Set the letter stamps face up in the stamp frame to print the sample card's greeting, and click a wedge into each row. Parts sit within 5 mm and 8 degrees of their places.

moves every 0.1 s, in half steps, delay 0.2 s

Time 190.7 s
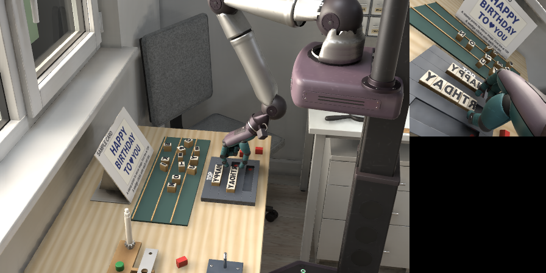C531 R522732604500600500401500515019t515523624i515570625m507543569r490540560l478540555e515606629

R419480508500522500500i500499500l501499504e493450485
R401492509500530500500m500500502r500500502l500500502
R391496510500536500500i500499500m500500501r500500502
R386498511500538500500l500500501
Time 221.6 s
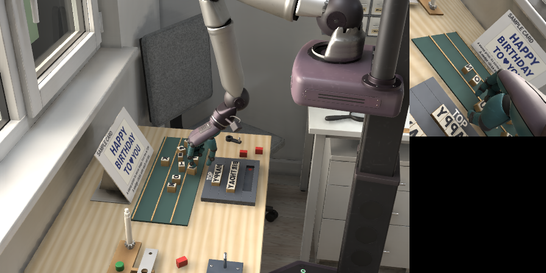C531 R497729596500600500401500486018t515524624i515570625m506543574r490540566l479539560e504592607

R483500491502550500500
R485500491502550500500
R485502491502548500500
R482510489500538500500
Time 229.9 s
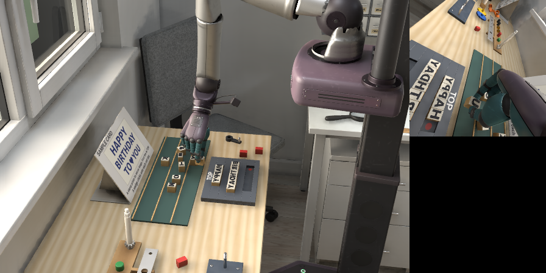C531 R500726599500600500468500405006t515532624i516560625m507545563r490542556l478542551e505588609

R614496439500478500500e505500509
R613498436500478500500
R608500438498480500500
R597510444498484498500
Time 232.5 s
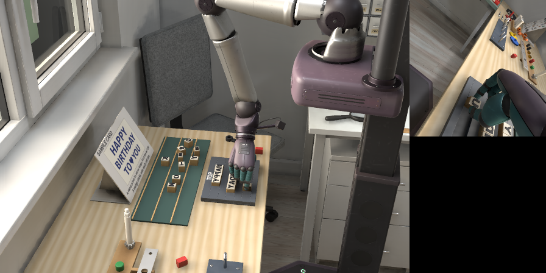C531 R532738580500600500484500401006t515532624i516560625m507545563r490542556l478542551e505603613

hold
R502500500
hold
hold
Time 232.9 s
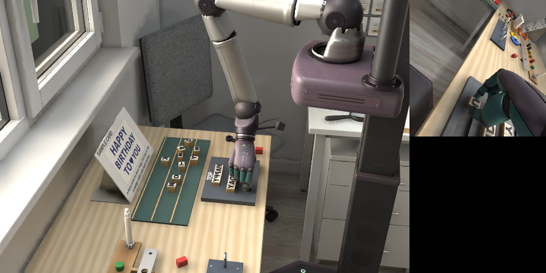C531 R532738580500600500484500401006t515532624i516560625m507545563r490542556l478542551e505604613

Rt501507498i501494498
Rt500501500i500499500
Rt500498500i500502500
Rt500496500i500504500
Rt500493500i500507500m500500502r500499502l500499501
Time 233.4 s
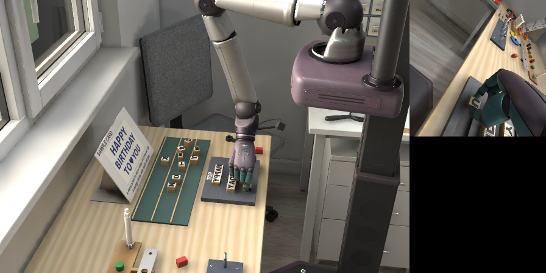C531 R532738580500600500484500401008t515531624i516562625m507545563r490542556l478542551e505604613

Rt500493500i500508500m500497504r500497503l500499503
Rt500496500i500505500m500500506r500498506
Rm500500506r500499504l501498506
Rm499500506r500500503l501500503
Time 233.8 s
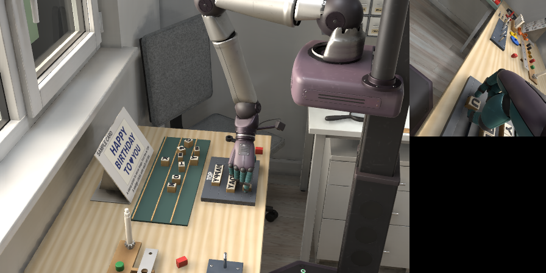C531 R532738580500600500484500401018t515524624i516569625m507543567r490540559l478541553e505604613

Rm499500505r500500502l500500503
Rm500499503r500500502l500500502
Ri499500500m500500502r500500502l500500502
Rr500500502
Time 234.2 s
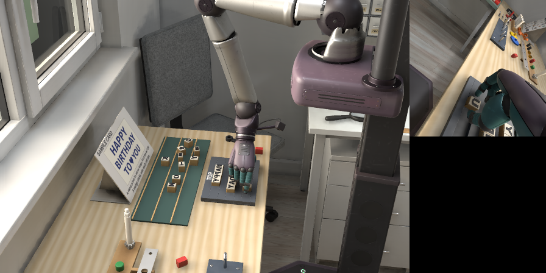C531 R532738580500600500484500401018t515524624i515570625m506543574r490540564l478540559e505604613

Rr500500502l501500501
Rr500500502
R502494500
R502486500
R502474500
R502464500
R493458503500502500500
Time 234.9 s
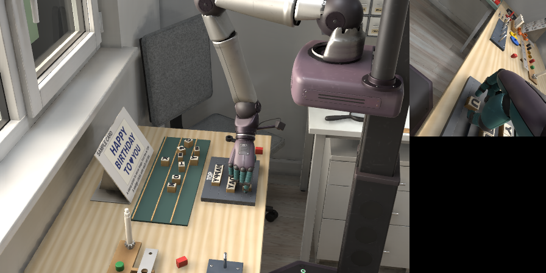C531 R532737580500600500484500401018t515524624i515570625m506543574r490540566l479540559e505602613

R477458506500506500500
R464464510500516500500
R453476512500528500500
R451486514500540500500
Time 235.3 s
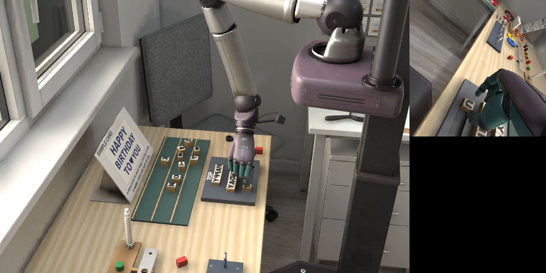C531 R530731581500600500482500402018t515524624i515570625m506543574r490540566l479540559e506595612

R449494514500546500500
R447498513500548500500
R447498513500548500500
R447500513500548502500
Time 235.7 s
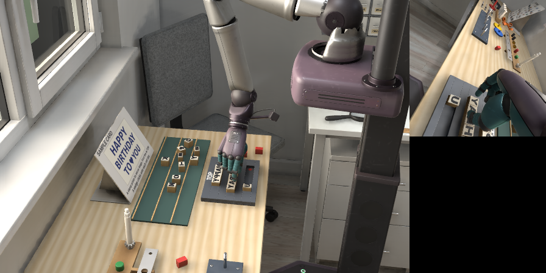C531 R522729583500600500462500407018t515524624i515570625m506543574r490540566l479540559e508592616

R447500511500548502500
R449500512502548502500
R448498509502548500500
R447498511502548500500
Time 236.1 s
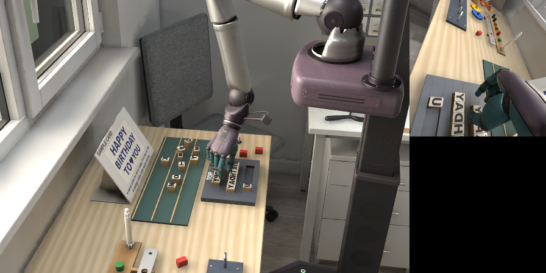C531 R514729585500600500440500420018t515524624i515570625m506543574r490540566l479540559e509592618

R447496513500550500500
R447496513500548502500
R449498512500548502500
R448498509500548502500
